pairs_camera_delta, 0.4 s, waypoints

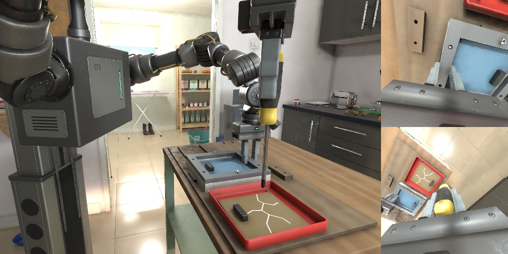R 110 -54 310, 0 97 23, -38 21 -90, 32. L 190 103 712, 0 97 23, -96 6 -28, 24. Base. Camera 1216, 0 -97 -23

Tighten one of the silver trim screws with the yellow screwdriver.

R: position x=+0 y=+0 z=+0 grip=-32 | L: position x=+1 y=+0 z=+3 grip=-24 | base forward=+0 left=+0 turn_left=+0.0
